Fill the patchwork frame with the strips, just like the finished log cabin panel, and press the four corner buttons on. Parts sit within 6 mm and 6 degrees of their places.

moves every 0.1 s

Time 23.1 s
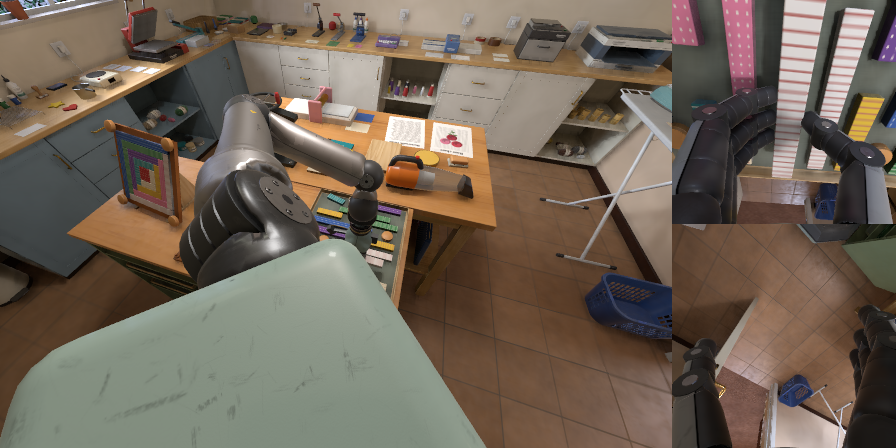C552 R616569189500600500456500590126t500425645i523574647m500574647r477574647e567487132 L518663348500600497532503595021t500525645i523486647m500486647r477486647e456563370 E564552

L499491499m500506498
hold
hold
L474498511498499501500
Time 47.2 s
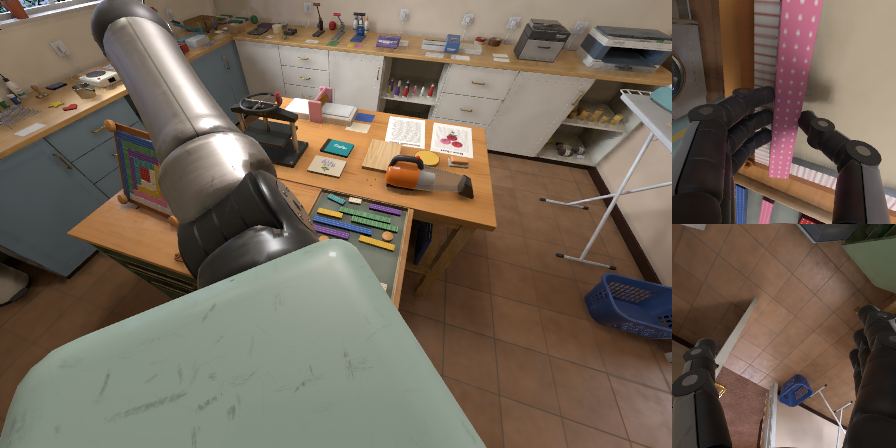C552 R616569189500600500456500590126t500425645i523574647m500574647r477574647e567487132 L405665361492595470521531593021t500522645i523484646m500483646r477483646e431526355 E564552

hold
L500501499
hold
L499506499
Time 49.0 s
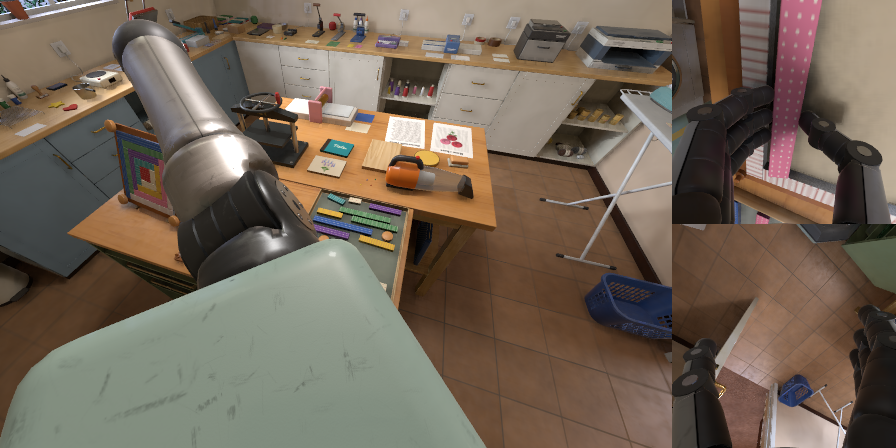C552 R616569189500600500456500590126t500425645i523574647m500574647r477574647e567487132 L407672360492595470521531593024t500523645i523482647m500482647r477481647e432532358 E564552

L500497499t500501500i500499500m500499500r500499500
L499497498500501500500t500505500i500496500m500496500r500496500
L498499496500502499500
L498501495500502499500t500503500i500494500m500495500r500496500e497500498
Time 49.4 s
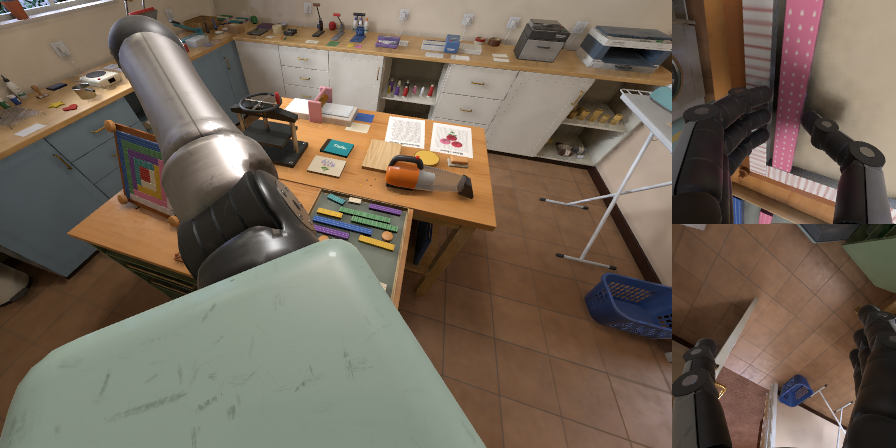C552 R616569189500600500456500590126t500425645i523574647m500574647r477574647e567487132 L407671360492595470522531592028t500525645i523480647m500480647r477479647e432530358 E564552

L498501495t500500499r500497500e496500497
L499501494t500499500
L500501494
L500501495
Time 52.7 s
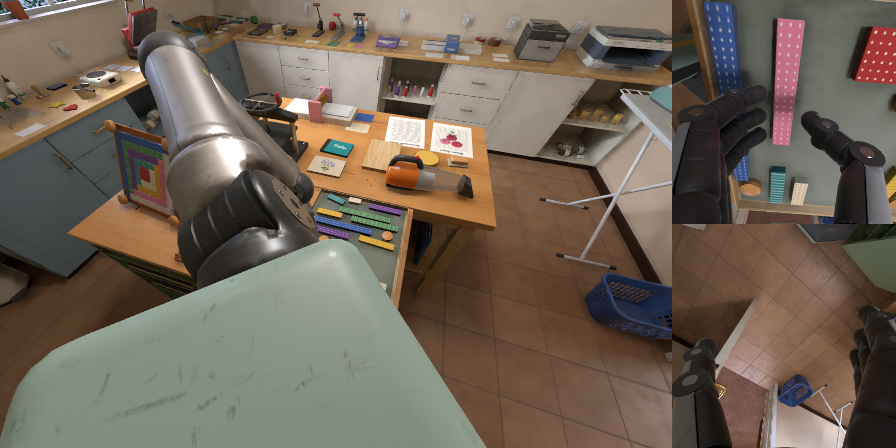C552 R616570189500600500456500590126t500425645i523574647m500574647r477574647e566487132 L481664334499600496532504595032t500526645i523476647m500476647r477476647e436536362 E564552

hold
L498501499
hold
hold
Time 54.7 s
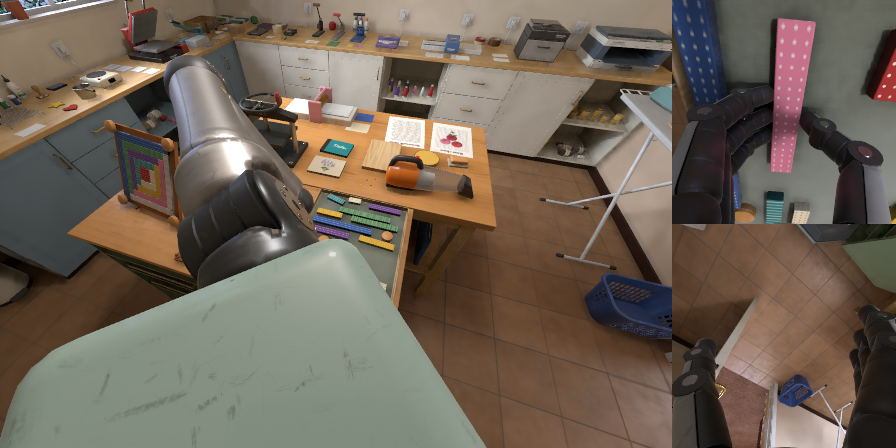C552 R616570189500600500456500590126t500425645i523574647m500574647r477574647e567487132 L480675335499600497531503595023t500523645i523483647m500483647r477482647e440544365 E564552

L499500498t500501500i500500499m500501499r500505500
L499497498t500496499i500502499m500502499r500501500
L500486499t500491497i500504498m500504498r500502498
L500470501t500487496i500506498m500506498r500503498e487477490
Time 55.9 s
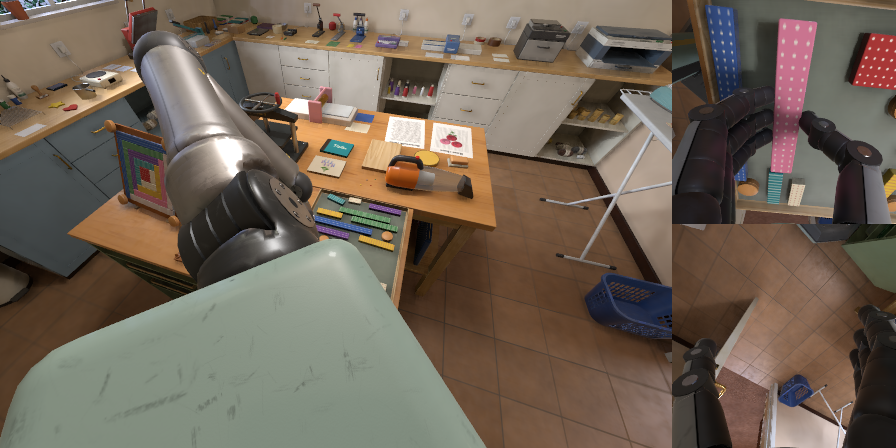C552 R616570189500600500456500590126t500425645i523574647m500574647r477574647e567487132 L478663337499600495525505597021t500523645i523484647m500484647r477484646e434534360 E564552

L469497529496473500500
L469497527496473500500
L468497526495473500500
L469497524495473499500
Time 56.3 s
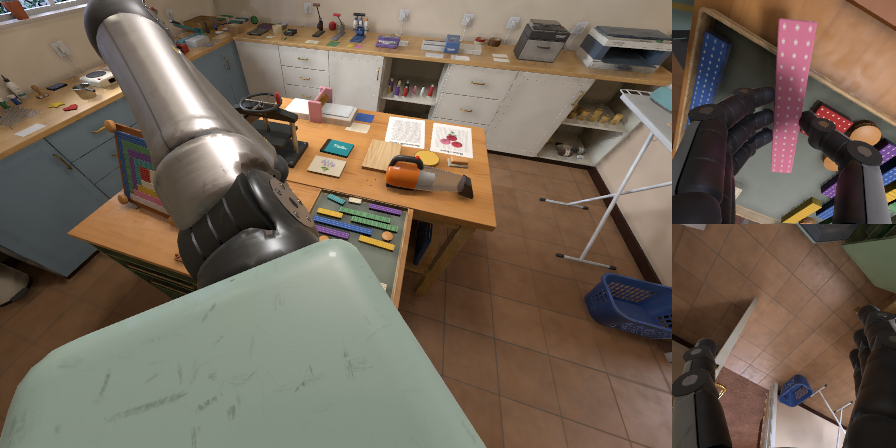C552 R616570189500600500456500590126t500425645i523574647m500574647r477574647e567487132 L465662349502599488485512598021t500523645i523484647m500484647r477484646e430523354 E564552

L469499522496473498500
L470502520496473498500
L470503520496473498500e489499490
L471503519497473498500
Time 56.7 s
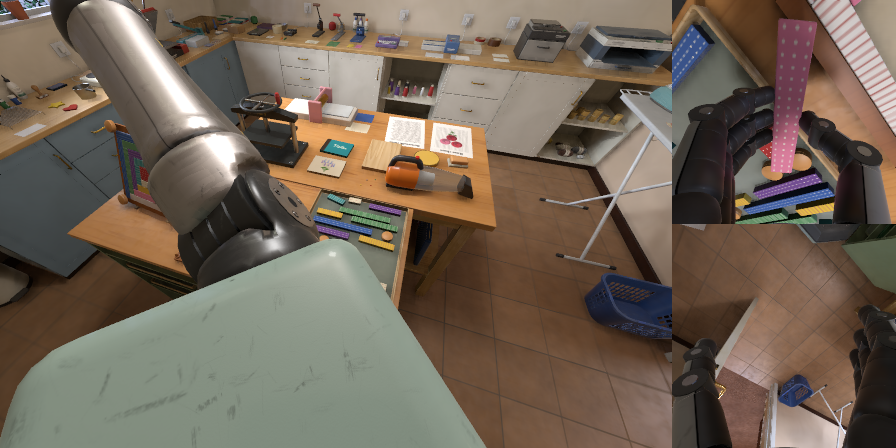C552 R616570189500600500456500590126t500425645i523574647m500574647r477574647e567487132 L454662357509598484452518586021t500523645i523484647m500484647r477484646e426520350 E564552

L470504520497473497500
L469505521497474496500
L469504522497473496500
L470503521498473496500
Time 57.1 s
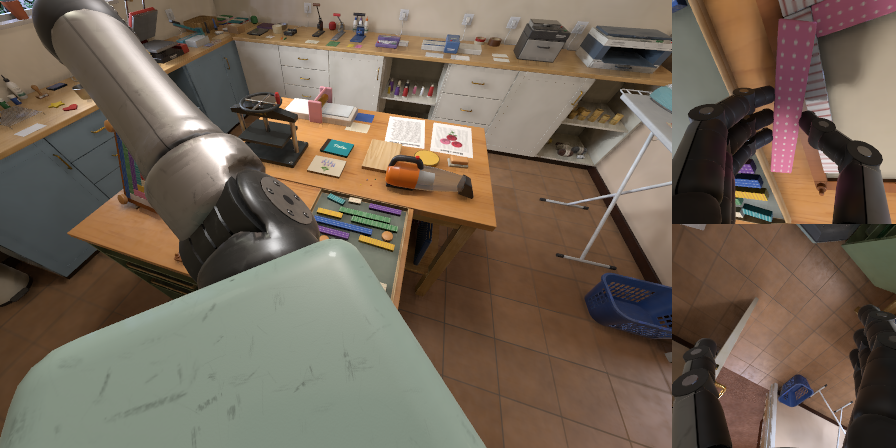C552 R616569189500600500456500590126t500425645i523574647m500574647r477574647e567487132 L440663368521597486420526554021t500523645i523484647m500484647r477484646e422523347 E564552

L469504522498473496500
L471504521499475496500
L482503513500485498500
hold
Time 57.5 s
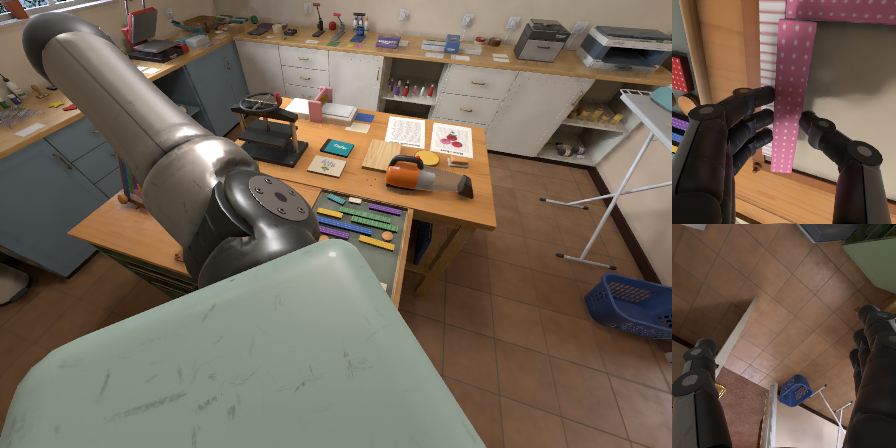C552 R616569189500600500456500590126t500425645i523574647m500574647r477574647e567487132 L429664376530595492408531524021t500523645i523484647m500484647r477484646e417527343 E564552

hold
L501500499500500500500
hold
L499501500
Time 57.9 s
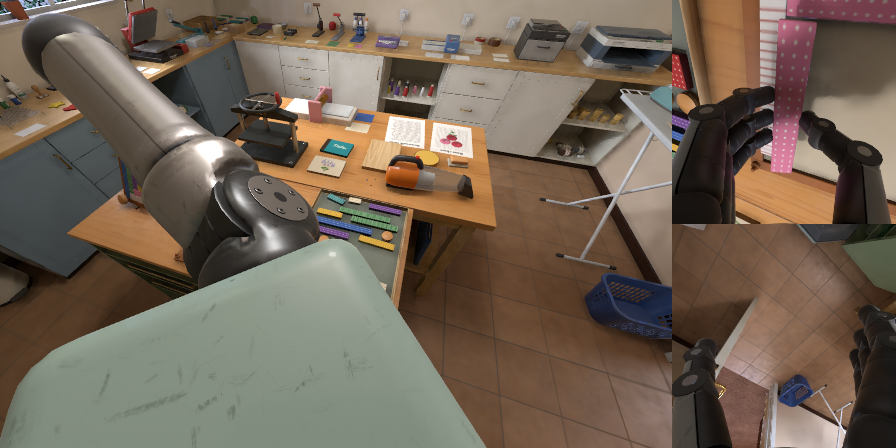C552 R616569189500600500456500590126t500425645i523574647m500574647r477574647e567487132 L429664376530595493408531524021t500523645i523484647m500484647r477484646e417527343 E564552

L499503500
L500511501
L500520502
L500520502
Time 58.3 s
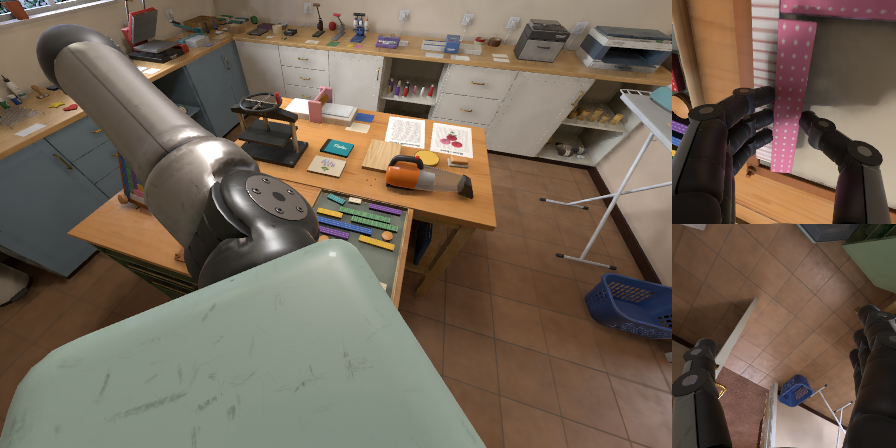C552 R616569189500600500456500590126t500425645i523574647m500574647r477574647e567487133 L429669377530595492408531524021t500523645i523484647m500484647r477484646e417531346 E564552

L500514501
L500508498
L500504496
L500502494
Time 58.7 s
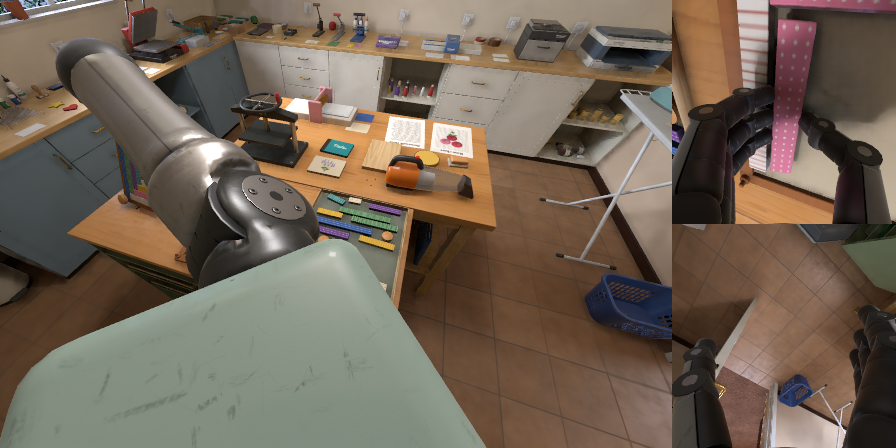C552 R616569189500600500456500590126t500425645i523574647m500574647r477574647e567487132 L429672377530595493408531524020t500522644i523484647m500484647r477483646e418534347 E564552

L500502493499499500500
L500502495
L500502496t500492498i500504499m500505499r500504499
Lt500497500i500501500m500502500r500501500
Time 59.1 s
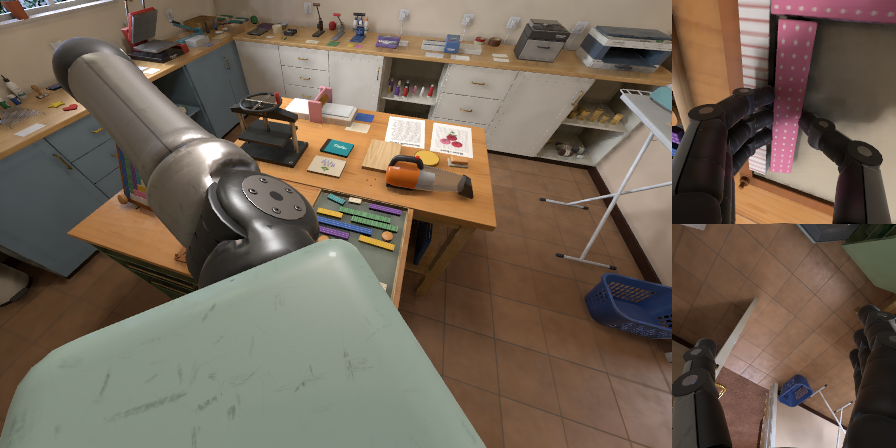C552 R616569189500600500456500590126t500425645i523574647m500574647r477574647e567487132 L428672376530595493408531523020t500522644i523484647m500484647r477483646e417534346 E564552

L500501497t500501500i500499500m500499500r500499500
hold
L500500498t500501500i500499500m500499500r500499500
L500499498t500501500i500499500m500499500r500499500
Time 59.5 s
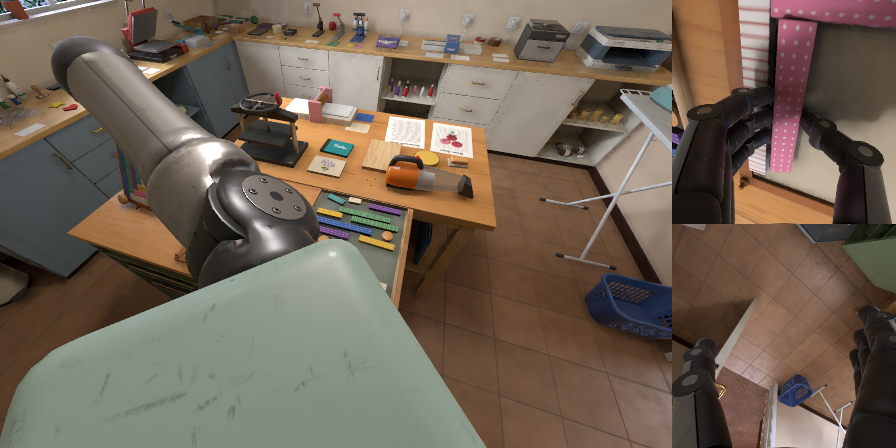C552 R616569189500600500456500590126t500425645i523574647m500574647r477574647e567487132 L428672375530595492408531523023t500524645i523483647m500483647r477482646e417533346 E564552

L501497499t500503500i500497500m500497500r500497500
L502497499t500505500i500496500m500495500r500496500
L502499498500501500500i500496500m500496500
L503500498t500502500i500495500m500495500r500496500
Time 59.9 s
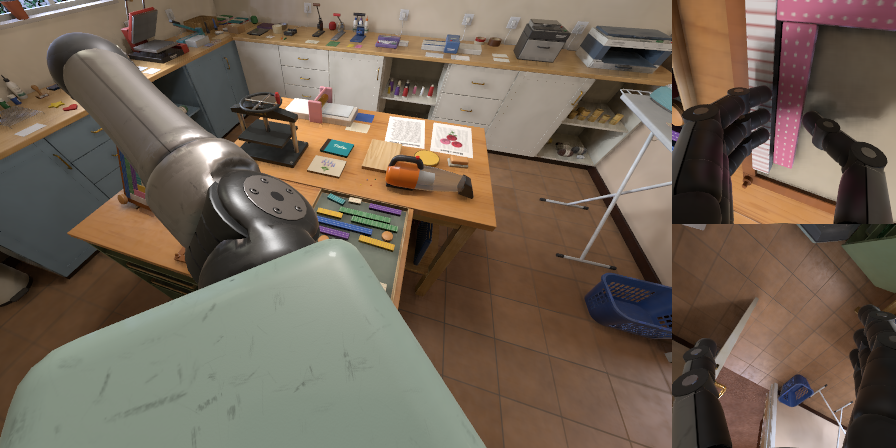C552 R616569189500600500456500590126t500425645i523574647m500574647r477574647e567487132 L429671375530595492408531523030t500527645i523480647m500479647r477479646e417533346 E564552

L504500497t500499500
L504501497
L503501498
L502501499
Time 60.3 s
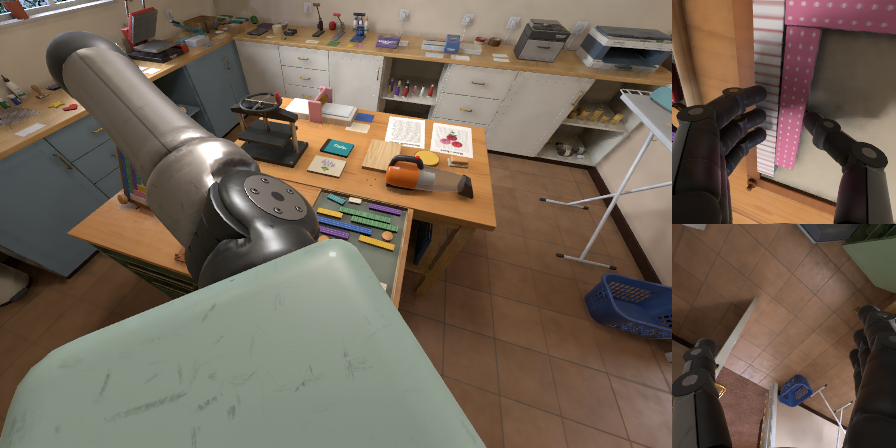C552 R616569189500600500456500590126t500425645i523574647m500574647r477574647e567487132 L431671374530595492408531524034t500527645i523476647m500475647r477476647e417532346 E564552

hold
Lt500499500
L500501499
hold
L497500500t500499500
L494498501
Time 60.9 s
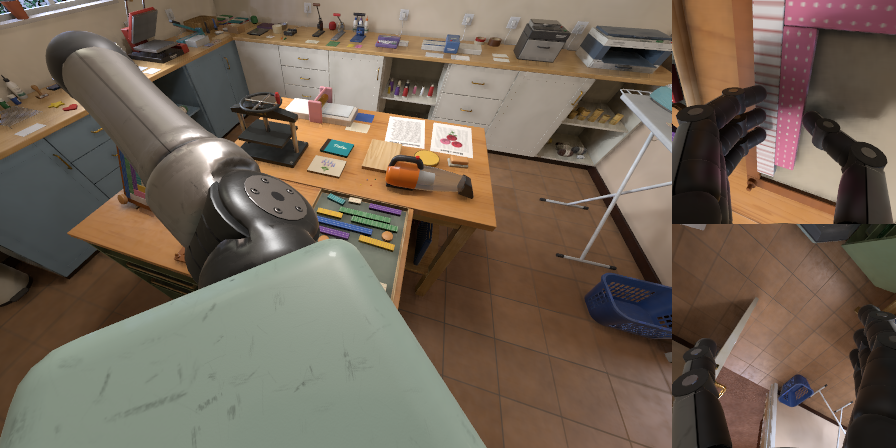C552 R616569189500600500456500590126t500425645i523574647m500574647r477574647e567487132 L430671374530595492408531524034t500527645i523476647m500475647r477476647e417532346 E564552

L494492501
L498485500501500501500
L502480498502500507500e499479491
L505480498503500511500e502476492
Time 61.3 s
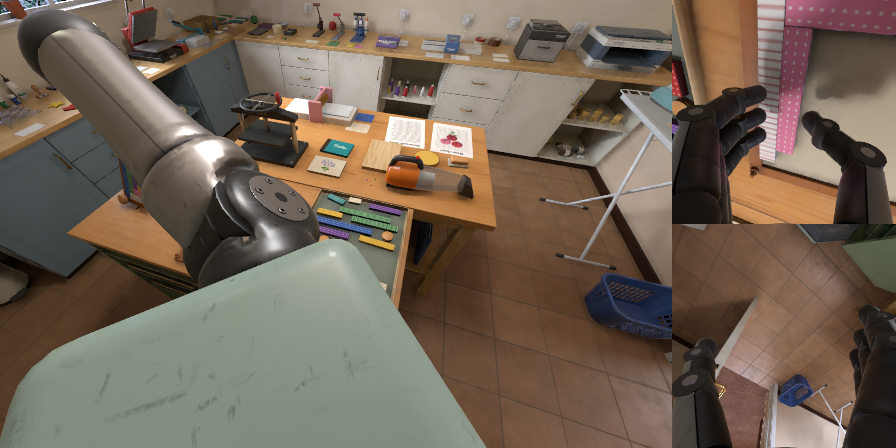C552 R616569189500600500456500590126t500425645i523574647m500574647r477574647e567487132 L429665374526596494407527524033t500526645i523476647m500475647r477476647e417526343 E564552

L505487499502500509500e504483497
hold
hold
L499501500
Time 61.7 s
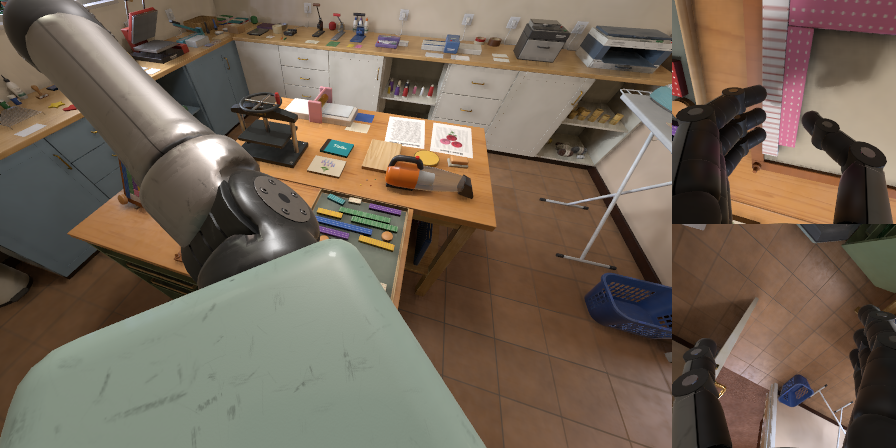C552 R616570189500600500456500590126t500425645i523574647m500574647r477574647e567487132 L430662374518598495405519524033t500526645i523476647m500475647r477476647e418522342 E564552

L503500499500502500500m500501500
L522500498500510501500
L543500497501520501500
L554500497501524502500
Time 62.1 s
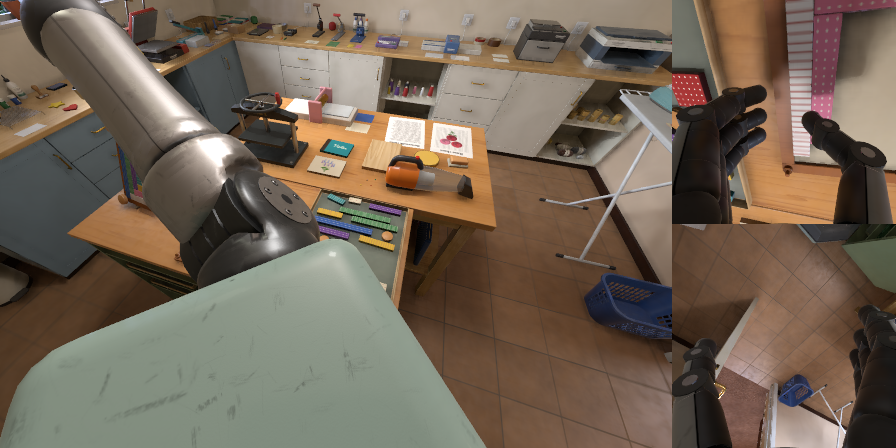C552 R616570189500600500456500590126t500425645i523574647m500574647r477574647e567487133 L440661374517598493410518539032t500526645i523476647m500476647r477476647e421522345 E564552

L557499497501525502500
L558499497501525502500
L557498497501524502500
L557498497502524502500
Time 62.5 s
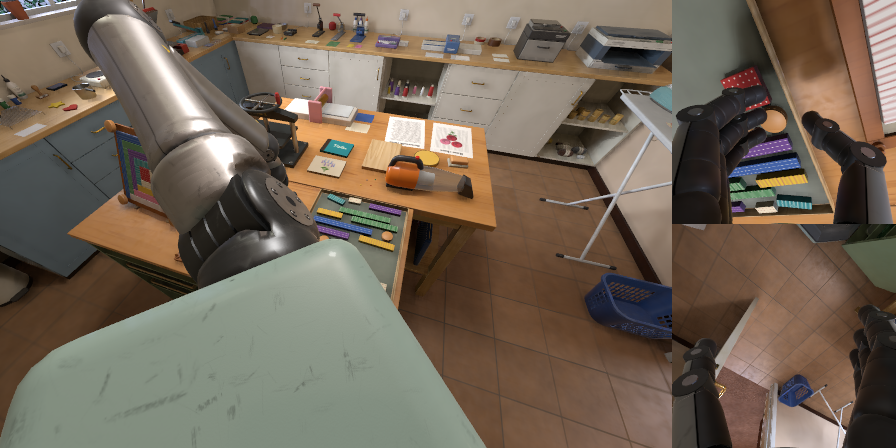C552 R616570189500600500456500590126t500425645i523574647m500574647r477574647e567487132 L464661372510599490429514569032t500526645i523476647m500476647r477476647e428524353 E564552

L557499498502525501500e514523518
L556502497502525501500
L556504496502525501500
L555505496502524501500
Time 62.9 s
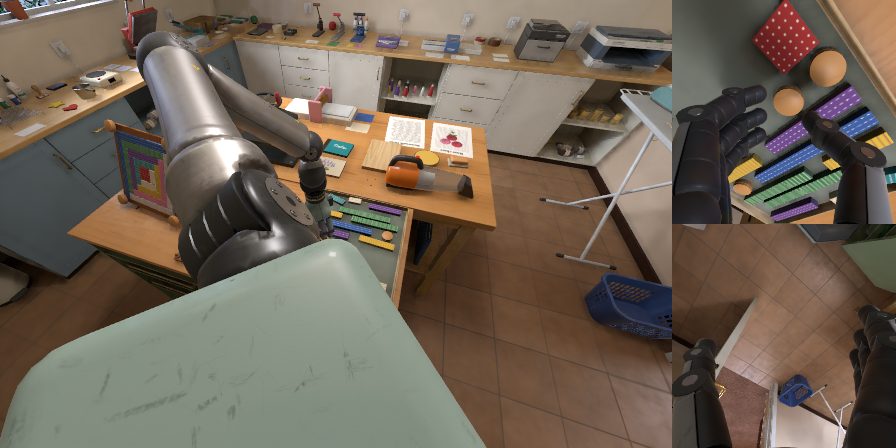C552 R616569189500600500456500590126t500425645i523574647m500574647r477574647e567487132 L491661371504599490464510593032t500526645i523476647m500476647r477476647e436536361 E564552

L555506498502524501500
L554505499502524501500
L555504498502525500500
L554504496503524500500
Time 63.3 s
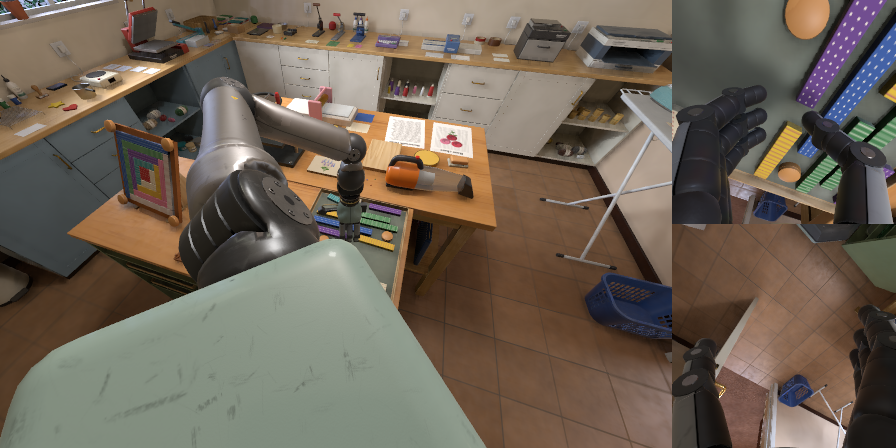C552 R616569189500600500456500590126t500425645i523574647m500574647r477574647e567487132 L512662370500600492496508600032t500526645i523476647m500476647r477476647e449554369 E564552

L554505495503524500500
L555504496503524500500
L551503498502523499500e546525504
L532502498502515499500e531511502
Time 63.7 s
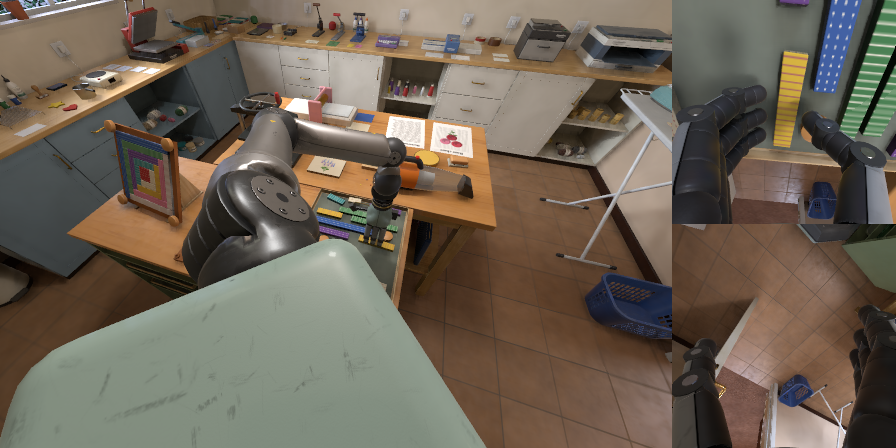C552 R616570189500600500456500590126t500425645i523574647m500574647r477574647e566487132 L537664369499600496534504594032t500526645i523476647m500476647r477476647e468570372 E564552

L511501499e511502501
hold
hold
hold
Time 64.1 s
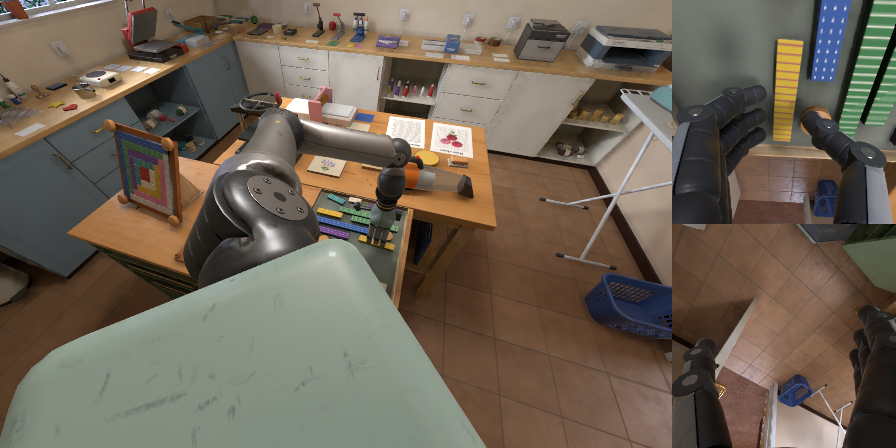C552 R616569189500600500456500590126t500425645i523574647m500574647r477574647e567487132 L539664369499600497536503593032t500526645i523476647m500476647r477476647e471570372 E564552

hold
L500511500
L499519499
L499518499
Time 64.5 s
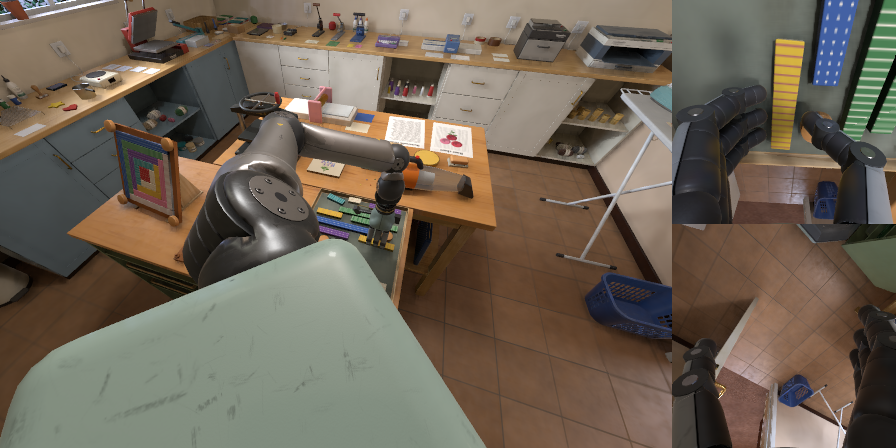C552 R616569189500600500456500590126t500425645i523574647m500574647r477574647e566487132 L538669369499600497535504593032t500526645i523476647m500476647r477476647e472572372 E564552

L499513499500500500500
L499510499
L499509498
L499509498
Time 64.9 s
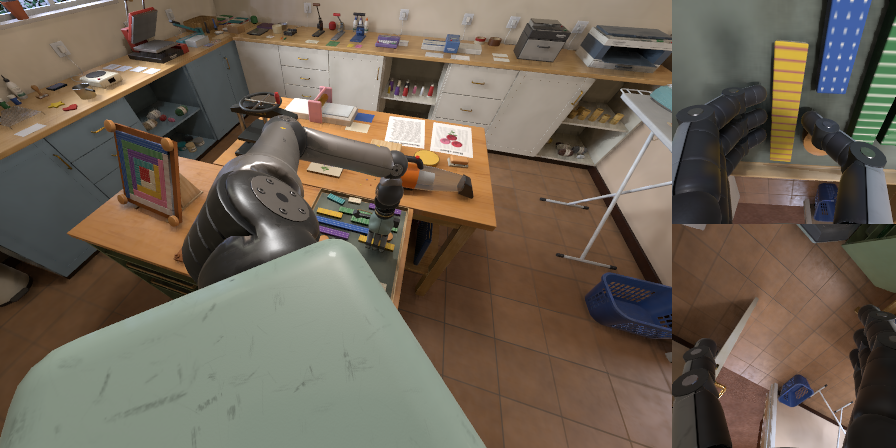C552 R616569189500600500456500590126t500425645i523574647m500574647r477574647e566487132 L538673369499600497535504593032t500526645i523476647m500476647r477476647e472574371 E564552

L500509498
L500506499
Lt500499501i500502500m500503500r500502500
Lt500496501i500505500m500506500r500505500
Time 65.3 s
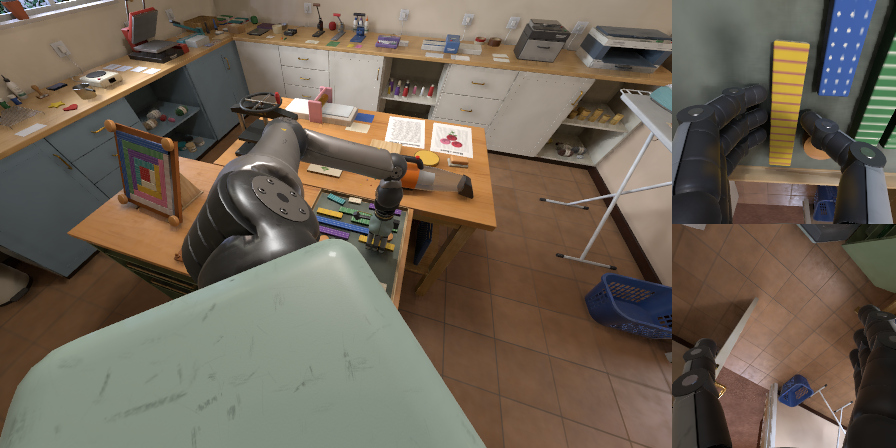C552 R616569189500600500456500590126t500425645i523574647m500574647r477574647e567487133 L539675369499600497535503594030t500525645i523476647m500477647r477477647e473575371 E564552

Li500505500
Lt500496500i500505500m500506500r500505500
Lt500495500i500505500m500506500r500505500
Lt500495500i500505500m500506500r500505500
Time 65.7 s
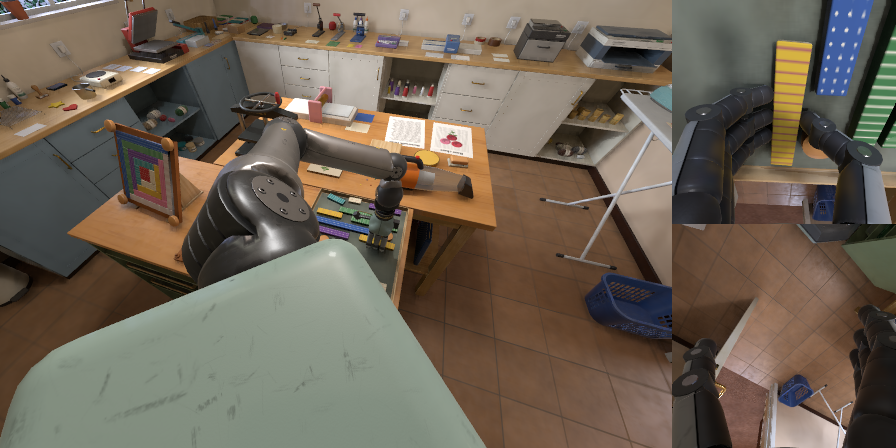C552 R616569189500600500456500590126t500425645i523574647m500574647r477574647e567487132 L539674369499600498535502594023t500523645i523482647m500483647r477482647e473574371 E564552

Lt500499500i500506500m500501499r500505500
L499501498i500501500m500503499r500501500
L499495498t500494498i500502499m500504498r500502499
L500479500t500489496i500503498m500506498r500503498
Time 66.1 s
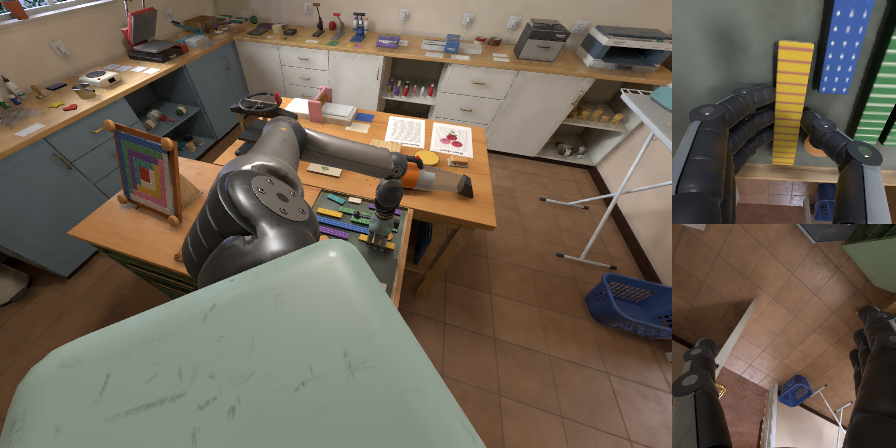C552 R616569189500600500456500590126t500425645i523574647m500574647r477574647e566487132 L539672368499600497535503593022t500524645i523484647m500484647r477484647e472574371 E564552

L501465501t500486496i500505498m500507498r500505498
L500474500e499486503
L499491499t500488496
hold
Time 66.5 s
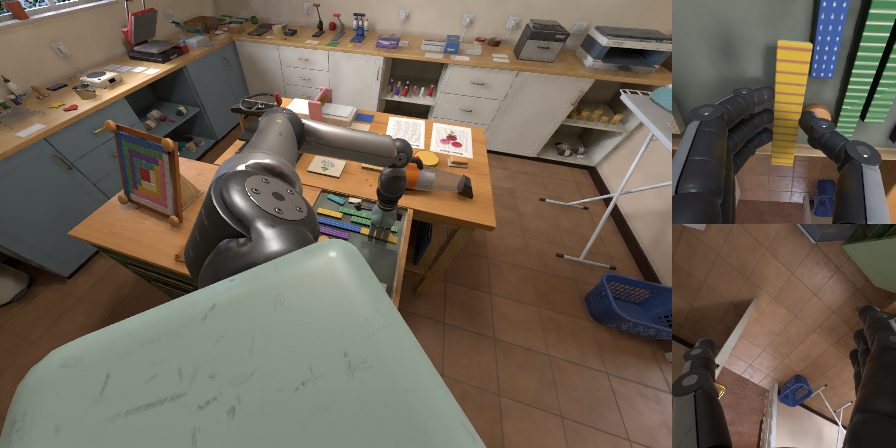C552 R616570189500600500456500590126t500425645i523574647m500574647r477574647e567487132 L539664369499600497535503593021t500522645i523484647m500484647r477484646e472570372 E564552

hold
L471499500498500501500
L442497499497499501500
L430495498496498501500
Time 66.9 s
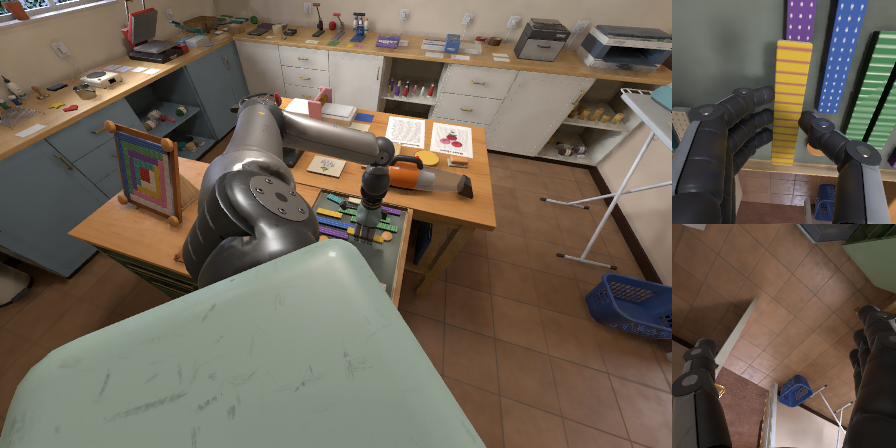C552 R616570189500600500456500590126t500425645i523574647m500574647r477574647e566487132 L524663369498600494534507594021t500522645i523484647m500484647r477483647e462565372 E564552

L431495497496498501500
L432495498496498501500
L433496499495499501500
L432497498495499502500
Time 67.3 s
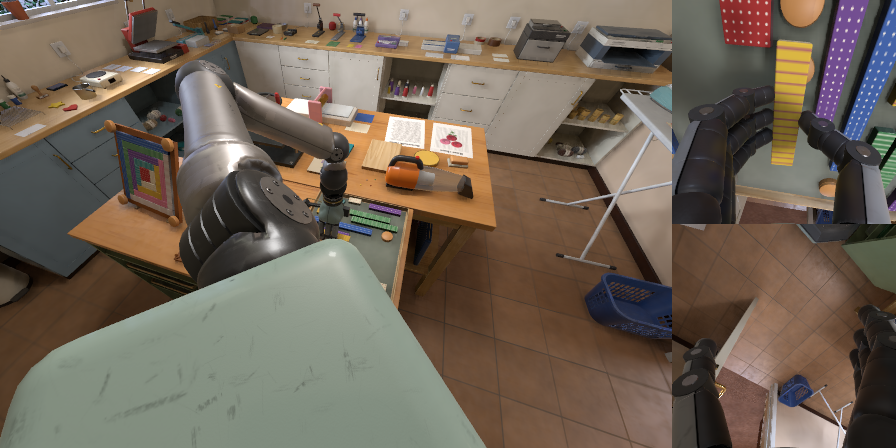C552 R616570189500600500456500590126t500425645i523574647m500574647r477574647e567487132 L494661368496599487532513594021t500522645i523484647m500484647r477483647e442547366 E564552

L432498497496498501500e471464480
L431500496496498501500
L431501496496499501500
L430503497496499501500
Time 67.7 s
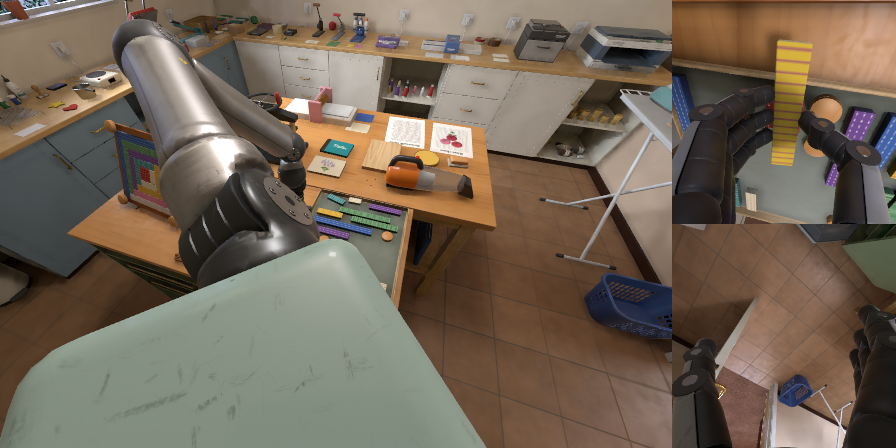C552 R616570189500600500456500590126t500425645i523574647m500574647r477574647e567487132 L465661367494598481530519594021t500522645i523484647m500484647r477483647e432532358 E564552

L431504499496498501500
L431504500496498502500e490486488
L431503499496498502500
L433503498496498501500
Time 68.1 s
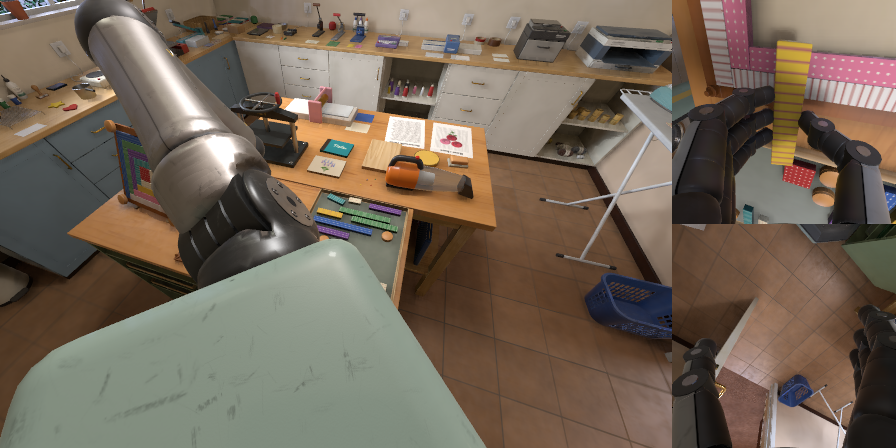C552 R616570189500600500456500590126t500425645i523574647m500574647r477574647e567487132 L435662367493597475526526593021t500522645i523484647m500484647r477483647e428525353 E564552

L433504497496499501500
L433505499497499501500
L438505500497498501500
L461504500498499501500
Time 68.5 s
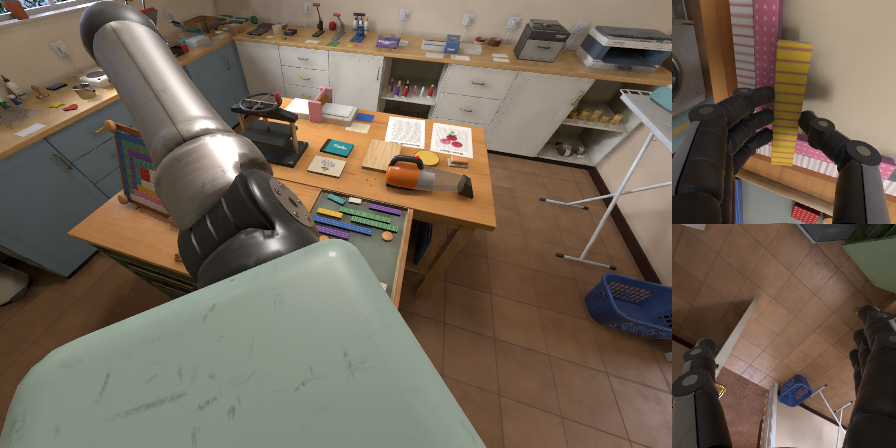C552 R616570189500600500456500590126t500425645i523574647m500574647r477574647e567487132 L408664367493595470524531592021t500522645i523484647m500484647r477483647e428526354 E564552

L486502499
hold
hold
hold
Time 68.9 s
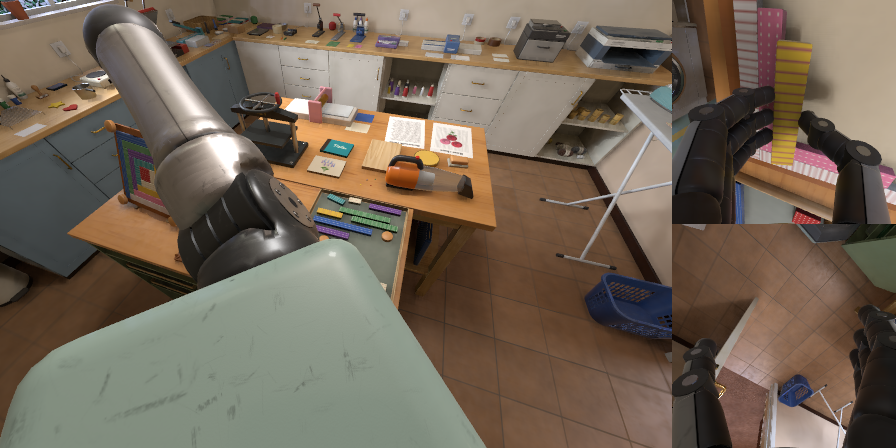C552 R616570189500600500456500590126t500425645i523574647m500574647r477574647e567487132 L407664366492595470524531592021t500522645i523484647m500484647r477483647e428527354 E564552

hold
L500511500
L500521500500500501500
L501521500
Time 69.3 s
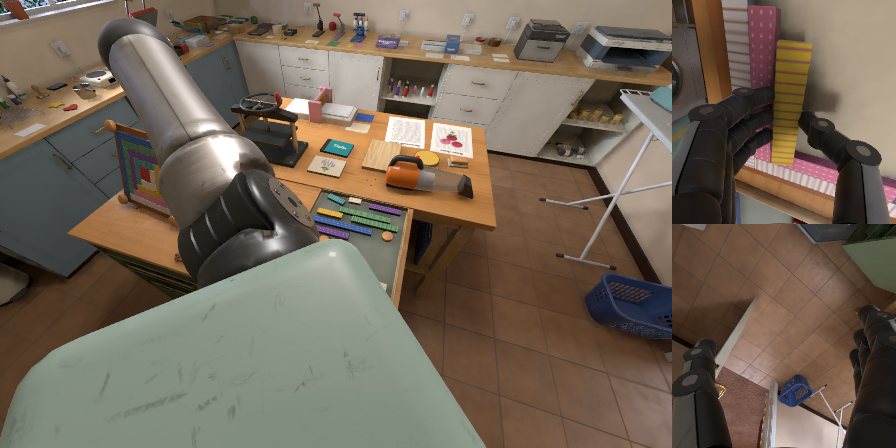C552 R616570189500600500456500590126t500425645i523574647m500574647r477574647e567487132 L407669367492595470524532592021t500522645i523484647m500484647r477483647e429531356 E564552

L500514500
L501508499
L502505498e498503499
L503503498
